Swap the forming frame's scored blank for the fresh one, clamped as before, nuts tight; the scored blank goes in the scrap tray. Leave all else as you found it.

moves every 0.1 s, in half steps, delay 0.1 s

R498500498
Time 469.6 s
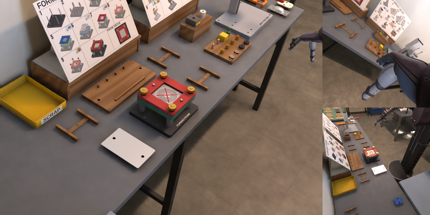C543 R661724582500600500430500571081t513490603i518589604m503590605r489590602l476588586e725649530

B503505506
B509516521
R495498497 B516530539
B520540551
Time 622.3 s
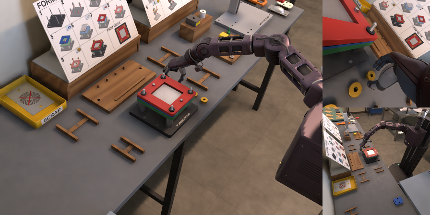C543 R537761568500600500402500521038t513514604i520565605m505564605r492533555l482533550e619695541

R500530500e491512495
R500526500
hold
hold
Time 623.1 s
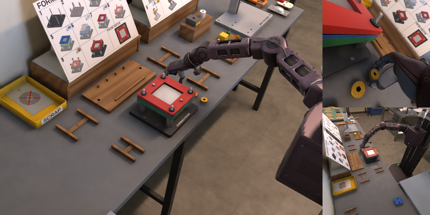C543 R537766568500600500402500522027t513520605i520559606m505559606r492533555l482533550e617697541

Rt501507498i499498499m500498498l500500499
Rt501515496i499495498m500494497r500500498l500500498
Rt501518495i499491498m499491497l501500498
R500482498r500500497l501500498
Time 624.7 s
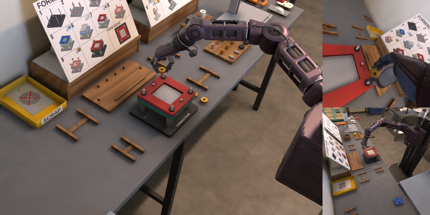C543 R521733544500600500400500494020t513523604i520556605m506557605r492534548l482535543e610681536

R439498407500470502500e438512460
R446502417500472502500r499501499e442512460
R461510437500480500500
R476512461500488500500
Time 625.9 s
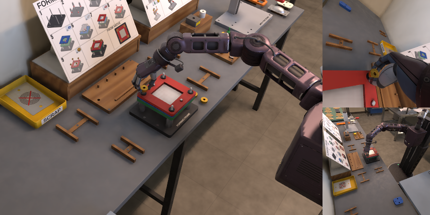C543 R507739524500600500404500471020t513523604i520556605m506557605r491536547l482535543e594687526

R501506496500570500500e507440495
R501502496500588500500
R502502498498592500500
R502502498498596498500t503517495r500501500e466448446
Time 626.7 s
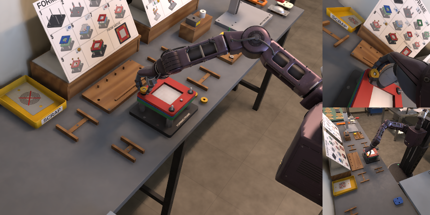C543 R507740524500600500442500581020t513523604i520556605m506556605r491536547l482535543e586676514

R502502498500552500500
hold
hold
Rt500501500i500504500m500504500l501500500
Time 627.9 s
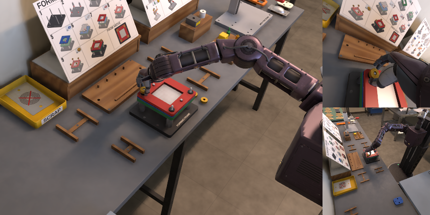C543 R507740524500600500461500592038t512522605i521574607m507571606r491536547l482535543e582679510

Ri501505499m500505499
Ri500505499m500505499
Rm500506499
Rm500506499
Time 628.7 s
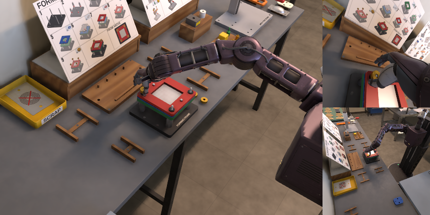C543 R503740524500600500451500587049t512519605i522581605m507581604r491536547l482535543e582681510

R478500527500462502500e507524521
R492500533500462502500e519518534
R508500529502462502500
R525500521502462500500
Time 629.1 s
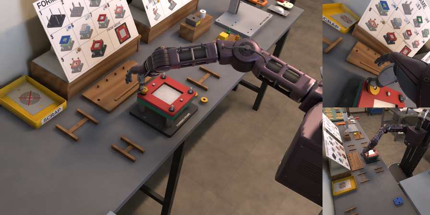C543 R500741528500600499432500573047t519522605i522581605m507581604r491536547l482535543e583684513

R535500505500462500500
R539500489500462500500
R532502469500462500500
R516502457500462500500
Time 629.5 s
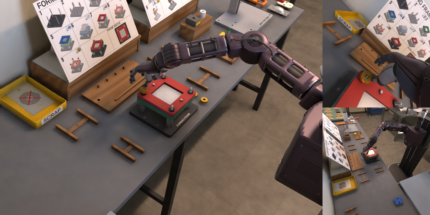C543 R506740530500600500416500554037t512532603i522581605m507581604r491536547l482535543e591683522

R498500454498462500500
R482500460498462500500
R470500472500466500500
R462500491500476500500
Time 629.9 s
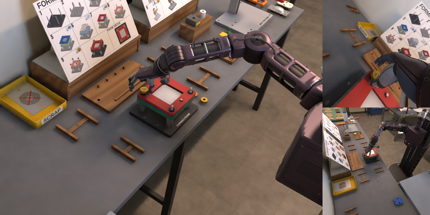C543 R504741522500600500404500528049t512519605i522581605m507581604r491536547l482535543e592685524

R465500509500486500500
R473500526
R491500536
R513500539
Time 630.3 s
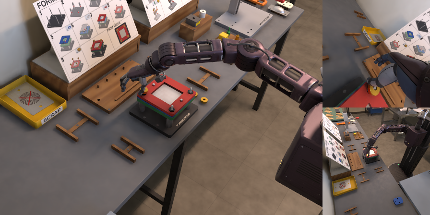C543 R498741524500600500402500521045t519524604i522581605m507581604r491536547l482535543e588689520

R532500528e528488528
R544502514
R546504494
R537506473
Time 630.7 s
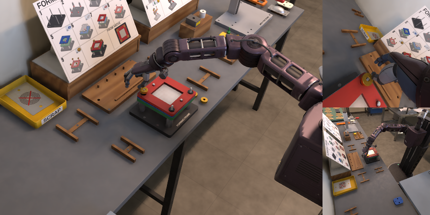C543 R503740529499600500402499522030t513538600i522581605m507581604r491536547l482535543e592687524

R516504457
R490502455
R471500468
R460500487
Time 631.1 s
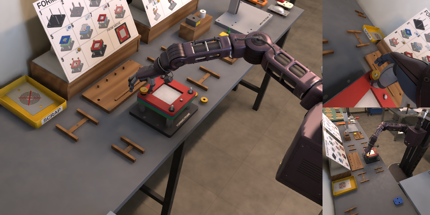C543 R505741522500600500402500521050t508518605i522581605m507581604r491536547l482535543e595685526

R463500509
R473500526
R493502535
R511500539
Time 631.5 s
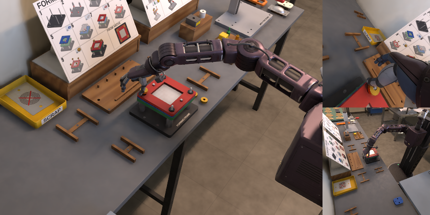C543 R498741524500600499402500521045t519524605i522581605m507581604r491536547l482535543e588689520

R530502530
R545502516e539480537
R546504494
R539506472
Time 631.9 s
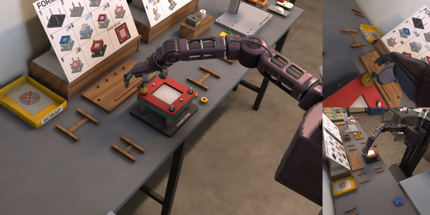C543 R504741529499600500402499522031t511538600i522581605m507581604r491536547l482535543e594686526

R518506455
R493502450
R471500464
R456500486
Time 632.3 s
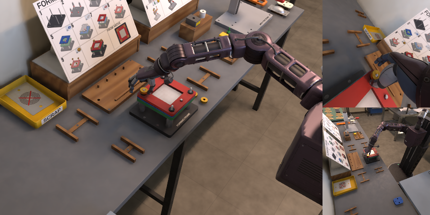C543 R504741521500600500402500521049t511520605i522581605m507581604r491536547l482535543e593685524

R459502512
R472500530
R493500539
R516498540
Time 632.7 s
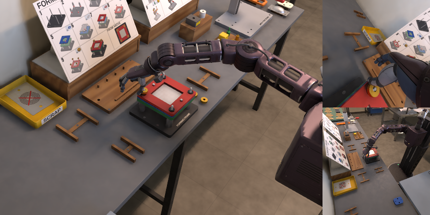C543 R498741525500600499402500521044t517525604i522581605m507581604r491536547l482535543e587690519

R535500532
R550500513
R551502487e541474537
R537502463
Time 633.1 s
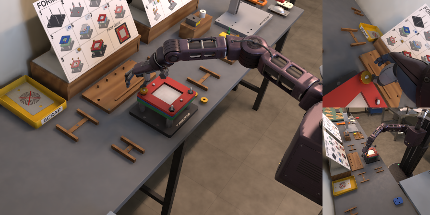C543 R505742529500600500402500522041t511528603i522581605m507581604r491536547l482535543e595687526

R519500461
R507500475
hold
hold
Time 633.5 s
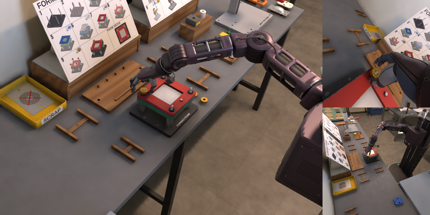C543 R508742524500600500402500522045t512523604i522581605m507581604r491536547l482535543e596685527

Ri498500500m499500501
R502492498t500491500i498494500m498493501r500497508l500498507
R505468503i499488500m498487501
R514446512i500489500m499488500
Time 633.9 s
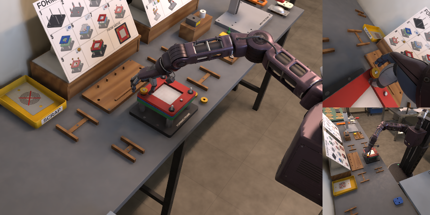C543 R508740524500600500402500522045t512517605i520575606m505575605r491534553l482533548e597684528

R541454535i500494500
R566480557t501505499i499501500m500501499e567482543
R581496572t501500500i500495500m500496500
R583498575t501504500i500496500m500497500
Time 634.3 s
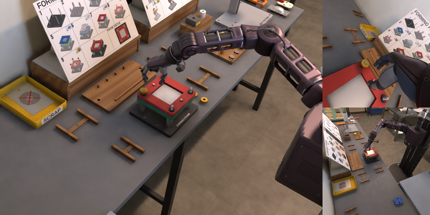C543 R519734535500600500402500522039t513517604i520569606m505569605r491533555l482533550e608680535

R583500575t500497501
R581500574t500497500i500498500m500498500
R581504572i500499500
R581512572e576510522
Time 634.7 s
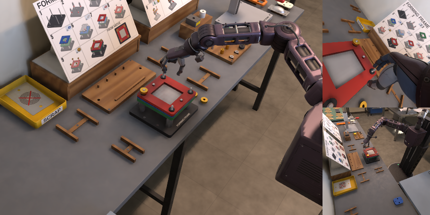C543 R536734550500600500402500522038t513514604i520565606m505565605r491533555l482533550e625683543

R569538561
R553568547
R530594526
R512600511
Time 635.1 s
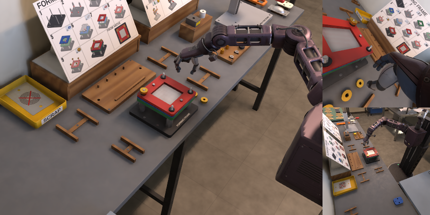C543 R547746560500600500402500522038t513514604i520565606m505564605r491533555l482533550e634689545

R502590500
R501568496
R501538496
hold
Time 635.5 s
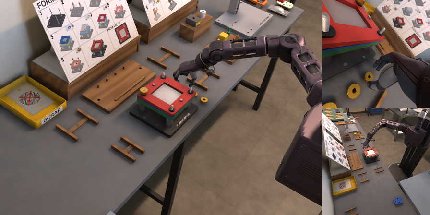C543 R547761561500600500402500521038t513514604i520565606m505564605r491533555l482533550e632696545

hold
hold
R501514496e496498501
R501528494
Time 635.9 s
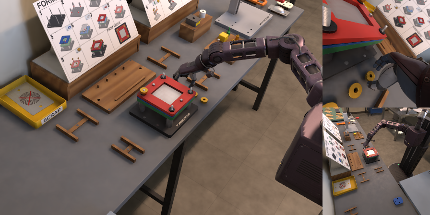C543 R547762560500600500402500522038t513514604i520565606m505564605r491533555l482533550e632696545

R501524496
hold
R502500498
hold
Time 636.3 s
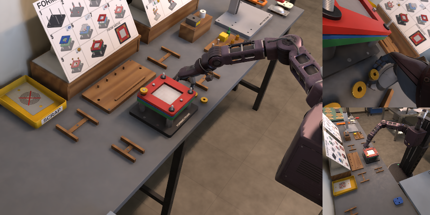C543 R548765560500600500402500522038t513514604i520565606m505564605r491533555l482533550e631697545

hold
Rt500512500i500488500m500489500
hold
Rt500508500i500494500m500492500
Rt500504499i499498499m500499499
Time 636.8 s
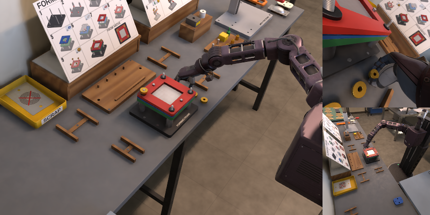C543 R547765560500600500402500522023t513521605i520556606m505557606r491533555l482533550e631697545

Rt501511497i499496498m500496498r500501498l500500498
Rt501517494i499492497m500493496r500500497
R500480498t501516495l501500498
R500448498t501516495i499491498m500490497r500500498l501501498
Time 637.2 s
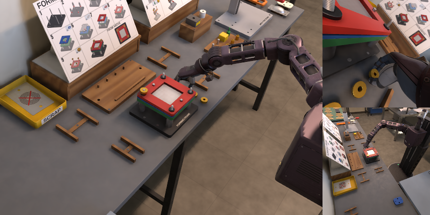C543 R548765560500600500402500522020t513523604i520556605m505557605r491533553l482533548e632696545

R499412496r500500498
R501390496m500491497r500500498l500500498
R502386488500496500500r500500498l500500498
R504394469500484500500e520458499
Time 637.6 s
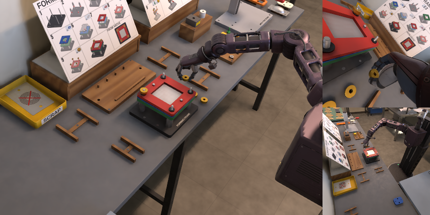C543 R548748560500600500402500521020t513523604i521555605m505556605r492534551l482534546e634691545

R505420447500460500500r500501498l500500498e514468498
R506448425500430500500
R508476408500410498500
R508490396500400500500
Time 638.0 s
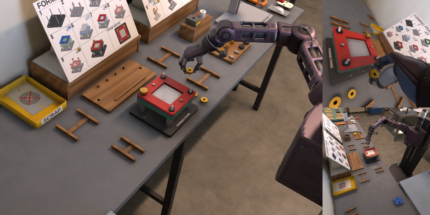C543 R549733546500600500402500480020t513523604i521555605m505556605r492534548l482534544e637686545

R507500406500412500500r500501499l500501499
R505510431500438500500
R502514459498464500500
R502510482
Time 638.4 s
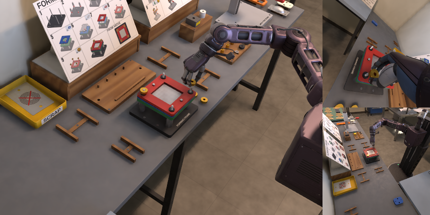C543 R550735532499600501421500438020t513523604i521555605m505556605r492535548l482535543e633689545

hold
hold
hold
R500506498500500498500
R502514498e500500500
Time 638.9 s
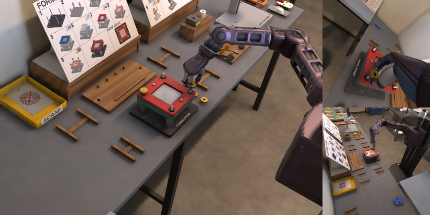C543 R550735532499600500422499437020t513523604i521555605m505556605r492535548l482535543e632690545

R502522498e498500500
R502522498502506500500e504506501
R500516498502540500500e521494503
R502506500502576500500
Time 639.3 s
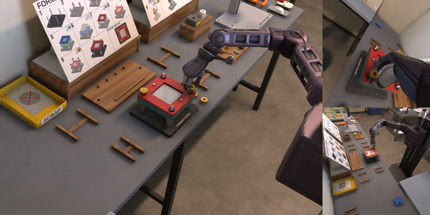C543 R550740532501600500420501440020t513523604i521555605m505556605r492535548l482535543e633690545

R502500498500594500500
R502500498500594500500
R502502498500596500500t503516495r500501499
R502500498502602500500
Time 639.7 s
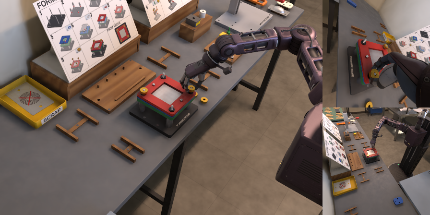C543 R550740532501600500400501498020t512523604i521555605m505557605r492535548l482535543e637684545

R502500498502606502500
R500500498502608502500
R500500498502584502500e450488489
R502500498502544500500
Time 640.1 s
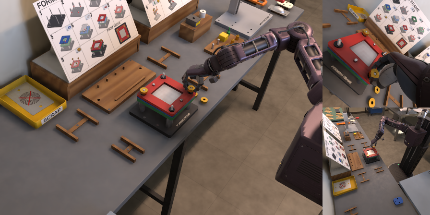C543 R550740532500600500423500564020t513523604i521555605m505557605r492536547l482535543e629682543

R502500500
hold
hold
Rt499500500i500505500m500504500l501500500
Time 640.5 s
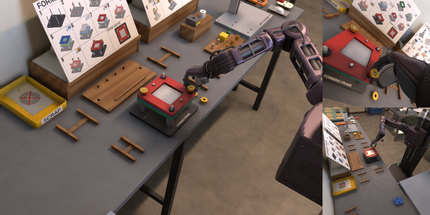C543 R550740532500600500430500572020t513523604i521555605m505556605r492536547l482535543e627681543

Rt499500500i500508501m501506501
Rt500501500i500508501m501508502
Rt500501500i500508501m501508502
Ri501508501m501506501
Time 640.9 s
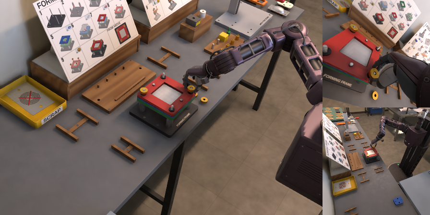C543 R550740532500600500430500572029t513522604i521563606m506563606r492536547l482535543e627681543

Ri502508500m500505500
Ri502508500m500505500
Ri501507499m500505499
Ri501507499m500505499
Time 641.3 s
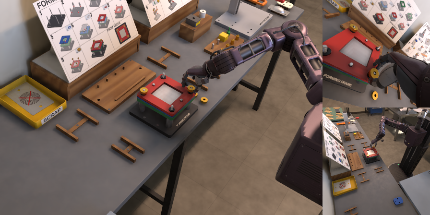C543 R550740532500600500430500572038t513522604i523573607m507570607r492536547l482535543e627681543

Rm500505499
Rm501506499
Rm501506499
hold
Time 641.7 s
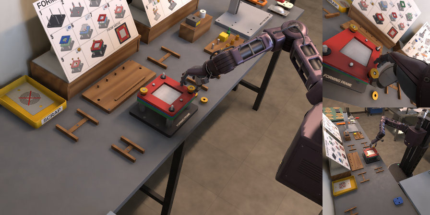C543 R550740532500600500430500572044t513522604i523579606m507577605r492536547l482535543e627681543

hold
hold
R500500498
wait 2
R483502492500486500500
R468504488500470500500
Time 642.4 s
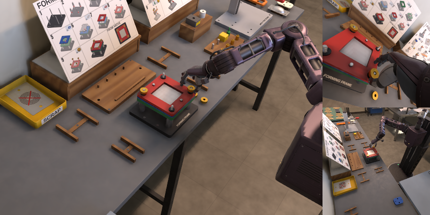C543 R550740532500600500430500572045t513522604i523579606m508580605r492536547l482535543e627681543

R461502497500462500500
R463500509500462500500
R475500522500462500500
R488500528500462500500e515500504
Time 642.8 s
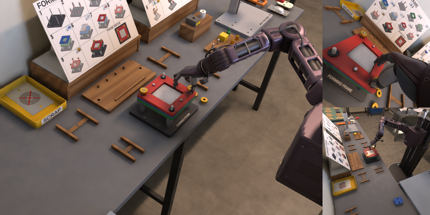C543 R544741531501600500416501554049t515518605i523579606m508580605r492536547l482535543e626682543

R506500527500462502500
R521500521500464502500
R537502507500472500500
R544502494500480500500
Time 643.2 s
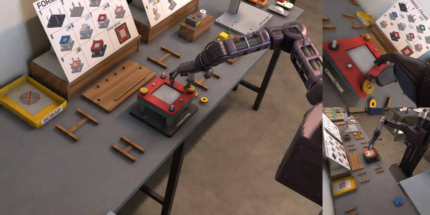C543 R543740536500600500405500531037t518530603i523579606m508580605r492536547l482535543e630683544

R537502475500488500500
R523502461
R498500458
R479500465
